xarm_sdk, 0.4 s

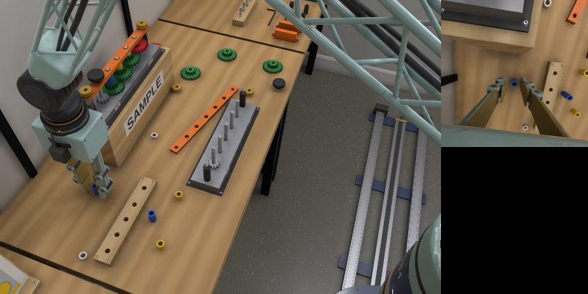R 860 33 31, 0 0 -100, -100 0 0, 36. Camera 379 448 878, 22 -58 -78, -94 -35 0
arm.set_servo_cartesian([859.9, 33.1, 31.2, 180.0, 0.0, -89.9])
arm.set_gripper_position(174)

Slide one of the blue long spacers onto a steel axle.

arm.set_servo_cartesian([859.7, 33.2, 32.5, 180.0, 0.0, -89.9])
arm.set_gripper_position(0)
